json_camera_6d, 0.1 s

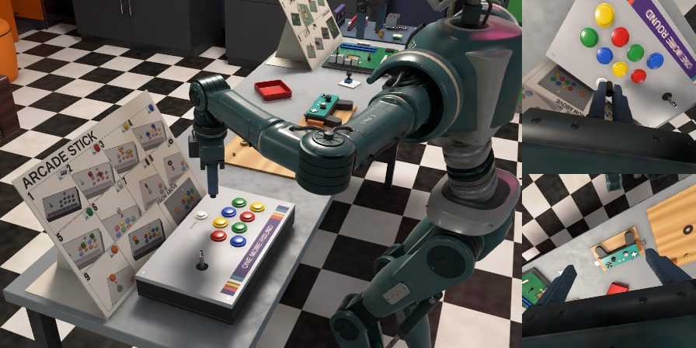R 303 -401 1571, -1 85 53, -59 42 -69, 110. L -100 25 1173, -1 85 53, 10 53 -84, 11. Base. Camera 1629, 1 -85 -53
{"right": {"position": [0.303, -0.401, 1.571], "rotation": [0.811, 0.317, -0.492, -0.585, 0.420, -0.693], "gripper": 0.110}, "left": {"position": [-0.100, 0.025, 1.173], "rotation": [0.994, -0.043, 0.096, 0.104, 0.528, -0.843], "gripper": 0.011}, "base": [0.000, 0.000, 0.000]}

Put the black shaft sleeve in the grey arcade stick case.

{"right": {"position": [0.303, -0.401, 1.571], "rotation": [0.811, 0.317, -0.492, -0.585, 0.421, -0.693], "gripper": 0.110}, "left": {"position": [-0.105, 0.052, 1.125], "rotation": [0.994, -0.044, 0.097, 0.105, 0.525, -0.845], "gripper": 0.000}, "base": [0.000, 0.000, 0.000]}
